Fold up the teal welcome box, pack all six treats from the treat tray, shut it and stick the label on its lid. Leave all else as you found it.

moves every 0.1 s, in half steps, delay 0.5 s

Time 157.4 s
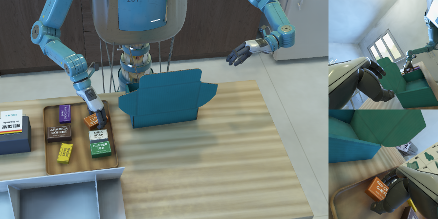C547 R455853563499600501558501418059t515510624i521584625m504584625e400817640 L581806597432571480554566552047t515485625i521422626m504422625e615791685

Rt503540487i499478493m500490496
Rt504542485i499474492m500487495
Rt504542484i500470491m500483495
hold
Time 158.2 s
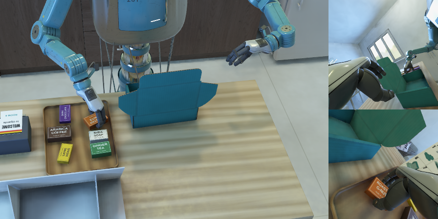C547 R454853563499600501558501418043t516519624i521576625m504577625e400817640 L581806597432571480554566552047t515485625i521422626m504422625e615791685

R496416500
R509400505500502500500 L500500500
R529406511500504500500
R557428516500508500500
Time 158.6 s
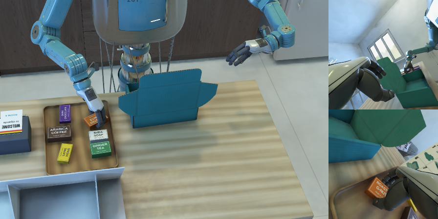C547 R454853563499600501558501418043t516519624i522576625m504577625e400817640 L581806597432571480554566552047t515485625i521422626m504422625e615791685

R579452520500512500500
R591476523500514500500
R595490526500516500500
R598500529500516500500
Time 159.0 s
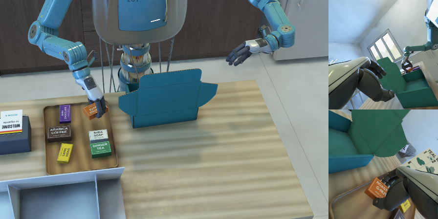C547 R457835564499600500557500418043t516519624i522576625m504577625e400814634 L581806597432571480554566552047t515485625i521422626m504422625e615791685

R600502533500516500500
R600500535500514500500e581506491
R600498535499514498500e565488474
R601498532499514498500e556474458
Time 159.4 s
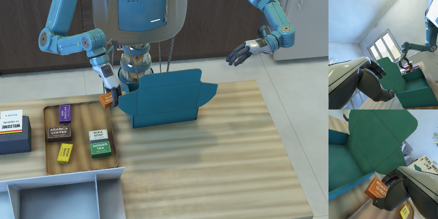C547 R475828569499600500548500412043t516519624i522576625m504577625e414817628 L581806597432571480554566552047t515485625i521422626m504422625e615791685

R599498531502514499500e560466452
R600498533502516499500e574468465
R600502533500516500500e587478490
R594514531499514498500e581482500
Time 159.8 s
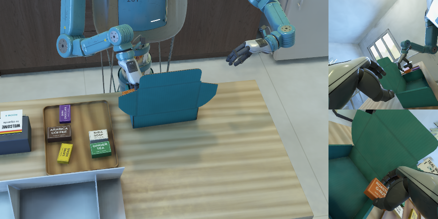C547 R496828576500600500538500408043t515519624i523576625m504577625e430818624 L581806597432571480554566552047t515485625i521422626m504422625e615791685

R580526524499510498500e560476493
R549520511499506498500e533480490
hold
hold
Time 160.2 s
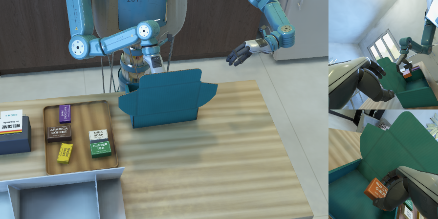C547 R520829583499600501526501403043t515519624i523576625m504577625e446811618 L581806597432571480554566552047t515485625i521422626m504422625e615791685

hold
R501538502e488500492
R501576502e482506499
R502594499e484516514
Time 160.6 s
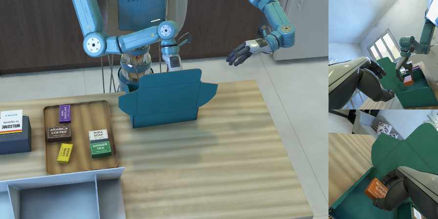C547 R528832585500600500522500402043t515519624i523576625m504577625e454808617 L581806597432571480554566552047t515485625i521422626m504422625e615791685

R504588498e492518521
R502562499e496514515
R500532500500500500500
hold
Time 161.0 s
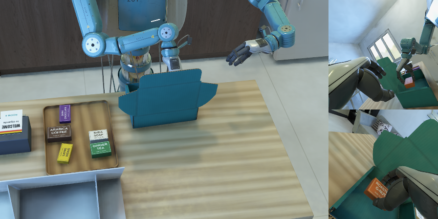C547 R529842586500600500522500402043t515519624i523576625m504577625e452809616 L581806597432571480554566552047t515485625i521422626m504422625e615791685

hold
hold
R498506501t502523495i498485497m501492498
Rt500501500i500500501m500499500
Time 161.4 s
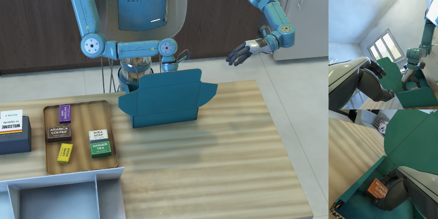C547 R529852585500600500522500402043t515518624i523575625m504576625e451811619 L581806597432571480554566552047t515485625i521422626m504422625e615791685

Rt500499500i500501500m500501500
Rt500499500i501501500m500501500
Rt500499500i500501500m500502500
Rt500499500i500502500m500502500
Rt500491499i499508499m500509500
Rt500493500i498509499
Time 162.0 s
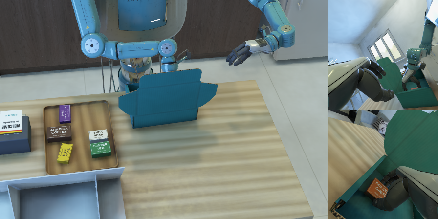C547 R529853585500600500522500402047t515516625i523577626m504578625e451811619 L581806597432571480554566552047t515485625i521422626m504422625e615791685

R500500500t500496500i499505500m500505500
Ri499499500m500499500
R500476500t500501500m500497500
R502436499t500501500
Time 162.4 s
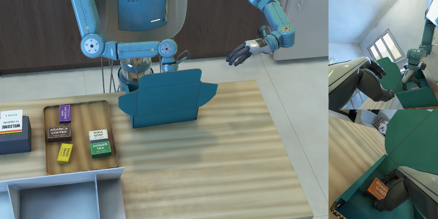C547 R529853585500600500522500402050t515514624i523580626m504580625e451811619 L581806597432571480554566552047t515485625i521422626m504422625e615791685

R499404498
R495394498500498500500e510470469
R472410495501488502500
R433442488501474502500
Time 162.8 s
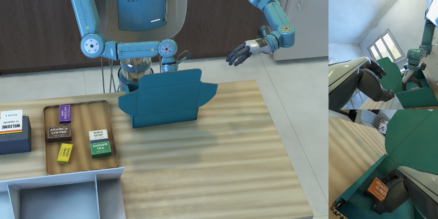C547 R529852585500600500522500402061t515509624i521585625m504585625e451811619 L581806597432571480554566552047t515485625i521422626m504422625e615791685

R405474483500462500500
R395494485500456500500
R393500486501456502500
R394500483501456502500e361476498
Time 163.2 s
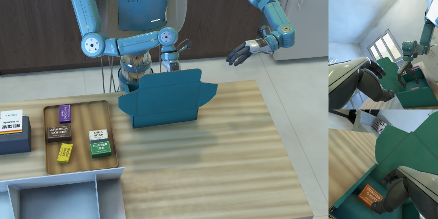C547 R527832585500600500525500403060t515509624i521584625m504584625e451806613 L581806597432571480554566552047t515485625i521422626m504422625e615791685

R392500484502456499500e361464506
R391500485502456499500e366454517
R391500487503456501500
R393502486501456502500
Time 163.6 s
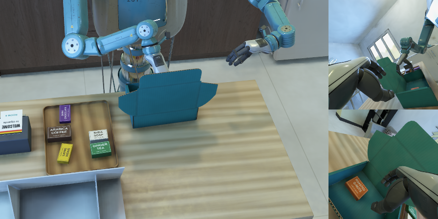C547 R508828582500600500549500413060t515509624i521584625m504584625e425806610 L581806597432571480554566552047t515485625i521422626m504422625e615791685

R392502484500456500500
R391500480502456499500
R390498483502456499500
R391498485500456500500
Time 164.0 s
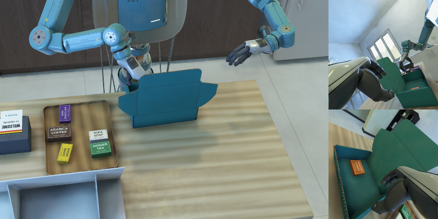C547 R486828579500600500574500433060t515509624i521584625m504584625e397797614 L581806597432571480554566552047t515485625i521422626m504422625e615791685

R393498486500456500500
R395500485503456501500
R397506484503456501500
R400520485500456500500
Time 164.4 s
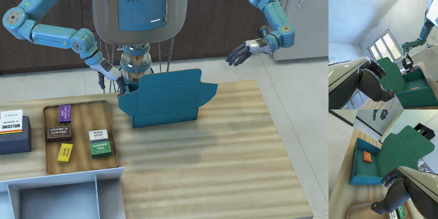C547 R460828575500600500593500464060t515509624i521584625m504584625e378783622 L581806597432571480554566552047t515485625i521422626m504422625e615791685

R419544490500466500500
R448576497501478502500
R474574500
R492540501499496503500
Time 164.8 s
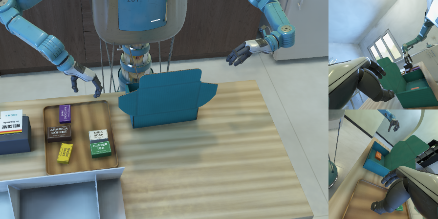C547 R440828572500600500600500491060t515509624i521584625m504584625e371776626 L581806597432571480554566552047t515485625i521422626m504422625e615791685

R498510501
hold
R502500499500500500500
R502504499
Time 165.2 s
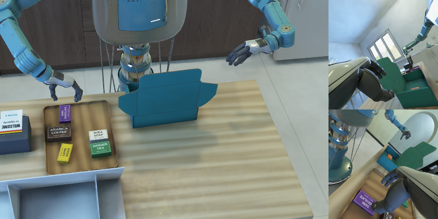C547 R425839571500600500599500512060t515509624i521584625m504584625e372779627 L581806597432571480554566552047t515485625i521422626m504422625e615791685

R497520499500498500500
R493538499500496500500
R494548501
R498546501
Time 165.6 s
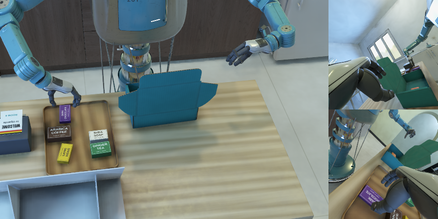C547 R425842571499600500599501513060t515509624i521584625m504584625e372780627 L581806597432571480554566552047t515485625i521422626m504422625e615791685

R501532502
R500520500
hold
hold
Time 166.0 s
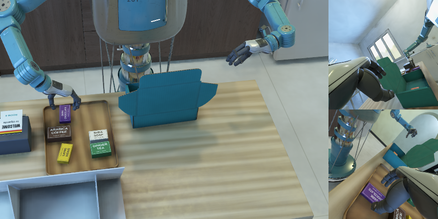C547 R424849571500600500599500514060t515509624i521584625m504584625e374783626 L581806597432571480554566552047t515485625i521422626m504422625e615791685

hold
R500500500t500503500i500497500m500497500
Rt500508500i500491500m500492500
Rt500512500i500488500m500488500
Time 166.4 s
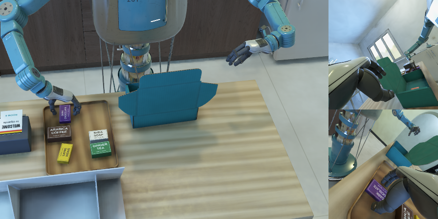C547 R424854571500600500599500514060t515509624i521584625m504584625e375785626 L581806597432571480554566552047t515485625i521422626m504422625e615791685

Rt500511500i500488500m500488500
Rt500510500i500488500m500488500
Rt500505499i500497499m500499499
Rt502522494i499488496m501495497
Rt504538487i499479493m501491496
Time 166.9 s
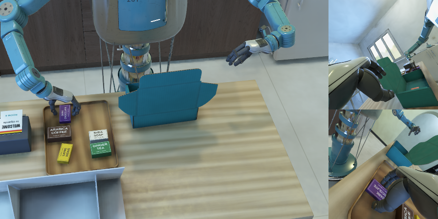C547 R424854571500600500599500514041t515518624i521574625m504574625e375785626 L581806597432571480554566552047t515485625i521422626m504422625e615791685

Rt504540484i499475491m501487495
Rt504541484i499472490m500484495
Rt504540484
hold
hold
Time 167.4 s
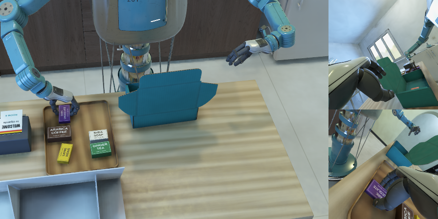C547 R424854571500600500599501514037t515520624i521572625m504572625e375785626 L581806597432571480554566552047t515485625i521422626m504422625e615791685

R501456497
R503412497500502500500
R515392500500508500500
R533402505500516500500
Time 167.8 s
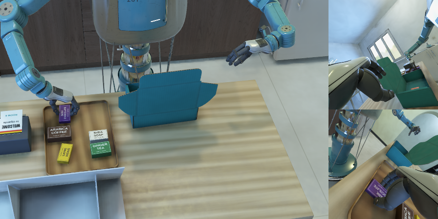C547 R424854571500600500599500514035t515521624i520572625m503572625e375785626 L581806597432571480554566552047t515485625i521422626m504422625e615791685

R559424509500532500500e485466505
R583450510502546499500e490478502
R596476510502554499500e504500494
R601492510500556500500
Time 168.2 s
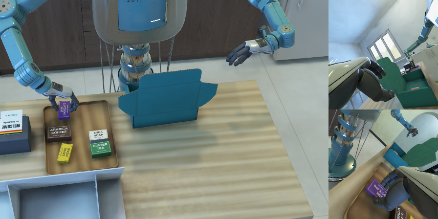C547 R424842570499600500599501513035t515521624i520572625m503572625e372779627 L581806597432571480554566552047t515485625i521422626m504422625e615791685

R605498511499558498500
R609498513499558498500
R608498516499558498500
R606498517499558498500
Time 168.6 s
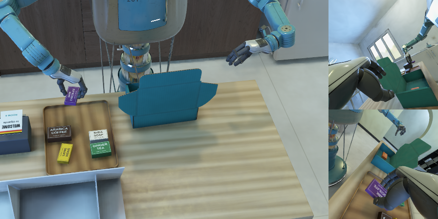C547 R438828572499600500599501487035t515521624i520572625m503572625e370775627 L581806597432571480554566552047t515485625i521422626m504422625e615791685

R608500516499560498500
R610502513499560498500
R610500511499560498500t503540484
R607502510500558500500
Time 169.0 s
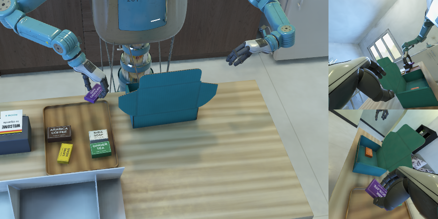C547 R463827575498600500583502444035t515521624i520572625m503572625e379785620 L581806597432571480554566552047t515485625i521422626m504422625e615791685

R599514511498554501500
R588526512498546501500
R554522509498528501500
hold
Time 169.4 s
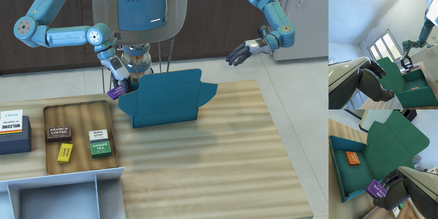C547 R486827578500600501552501415035t515521624i520572625m503572625e404800612 L581806597432571480554566552047t515485625i521422626m504422625e615791685

R500502500500502500500
hold
hold
hold
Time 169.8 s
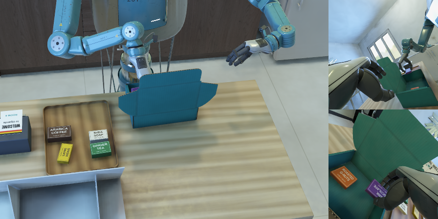C547 R503830580500600500524500403035t515521624i520572625m503572625e429807611 L581806597432571480554566552047t515485625i521422626m504422625e615791685

R498542496
R499580494e484518518
R498598496e482520523
R497590497t502540484e486518523
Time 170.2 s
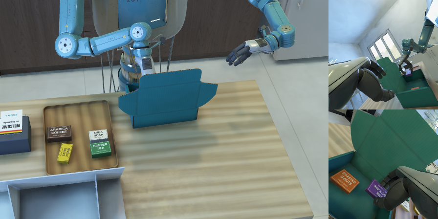C547 R503831580500600500522500402035t515521624i520572625m503572625e429807611 L581806597432571480554566552047t515485625i521422626m504422625e615791685

R498566501
R500536500
R502514499
hold
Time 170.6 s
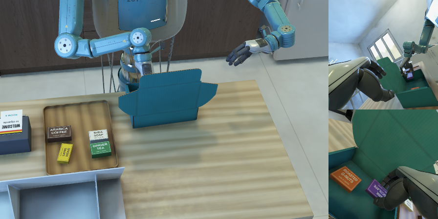C547 R503842579500600500522500402035t515521624i520572625m503572625e427810614 L581806597432571480554566552047t515485625i521422626m504422625e615791685

hold
Rt502531490i500479494m501488496
Rt501511498i500493499m500496499
Rt500499500i500501500m500501500
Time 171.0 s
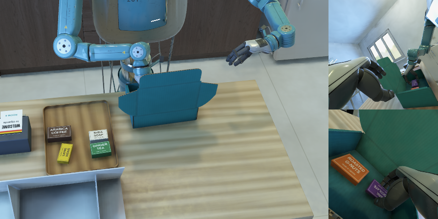C547 R503854579500600500522500402035t514521624i520572625m503572625e426812617 L581806597432571480554566552047t515485625i521422626m504422625e615791685

Rt500499500i500501500m500501500
Rt500499500i500502500m500502500
Rt500499500i500502500m500502500
Rt500494500i500505500m500505500
Rt501489500i500511500m500510500
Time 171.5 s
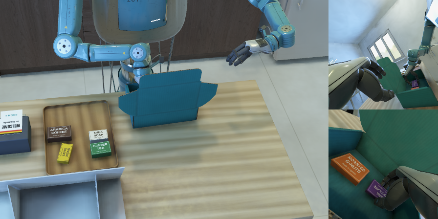C547 R503854579500600500522500402038t514520624i520572625m503573625e426812617 L581806597432571480554566552047t515485625i521422626m504422625e615791685

Rt501491500i500509500m501508500
Rt501496500i500504500
hold
Ri501500500
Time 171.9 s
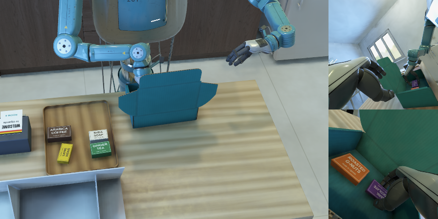C547 R503854579500600500522500402047t513515624i520577625m503578625e426812617 L581806597432571480554566552047t515485625i521422626m504422625e615791685

R501492502
R503456503
R505418502
R503398501501498502500
R491400500501494502500e504468463
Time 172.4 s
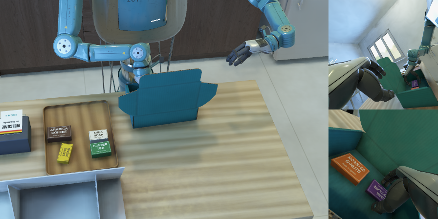C547 R503854579500600500522500402060t515509624i521584625m504584625e426812617 L581806597432571480554566552047t515485625i521422626m504422625e615791685

R456426489497482503500
R420456478494470507500
R400478472492462508500
R398490466492460508500
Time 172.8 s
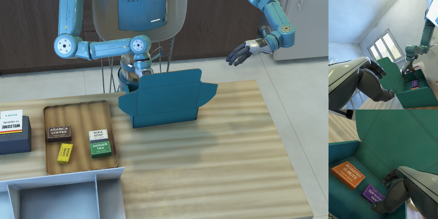C547 R504839580500600500522500403060t515509624i521584625m504584625e428809614 L581806597432571480554566552047t515485625i521422626m504422625e615791685

R401500458492458508500
R407502451492458508500
R410502445492458508500
R414502439492456508500
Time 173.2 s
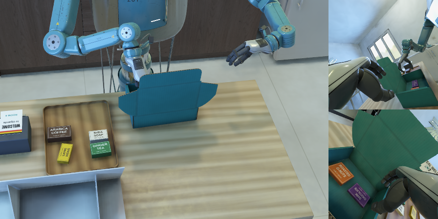C547 R490828576497600496541497409060t515509624i521584625m504584625e412802610 L581806597432571480554566552047t515485625i521422626m504422625e615791685

R417500430492456506500
R418498422492458506500
R423496420490458507500
R431496417490458507500
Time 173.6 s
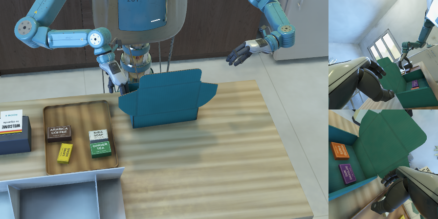C547 R467828564493599488570496428060t515509624i521584625m504584625e389791615 L581806597432571480554566552047t515485625i521422626m504422625e615791685

R429500413491458508500
R428506411491458508500
R429516418492460508500
R437532427492462508500
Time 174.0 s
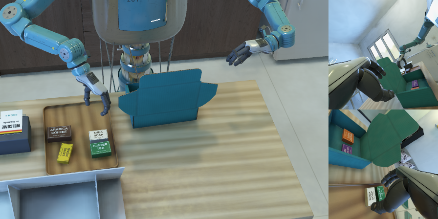C547 R451828548494598479588496454060t515509624i521584625m504584625e380781617 L581806597432571480554566552047t515485625i521422626m504422625e615791685

R456562449493472505500
R477580473495484504500
R490562491
hold
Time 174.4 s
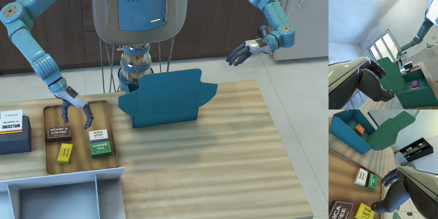C547 R436830529496596472598499481060t515509624i521584625m504584625e386780611 L581806597432571480554566552047t515485625i521422626m504422625e615791685

hold
hold
hold
R497522497
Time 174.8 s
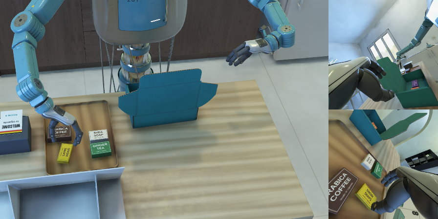C547 R431842524498595470600500492060t515509624i521584625m504584625e395784606 L581806597432571480554566552047t515485625i521422626m504422625e615791685

R493542494
R496548495
R497540499
R499528503
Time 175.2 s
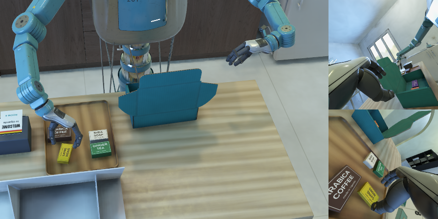C547 R431842524497595469600501492060t515509624i521584625m504584625e395784606 L581806597432571480554566552047t515485625i521422626m504422625e615791685

R501518502
hold
R502504499
hold
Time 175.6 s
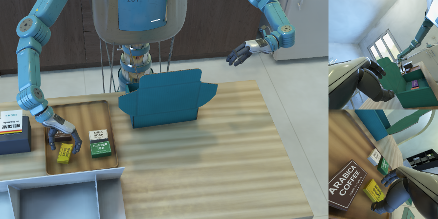C547 R430851523497595469600501492060t515509624i521584625m504584625e400787605 L581806597432571480554566552047t515485625i521422626m504422625e615791685

R500500500
hold
Rt500505500i500494500m500494500
Rt500511500i500489500m500489500
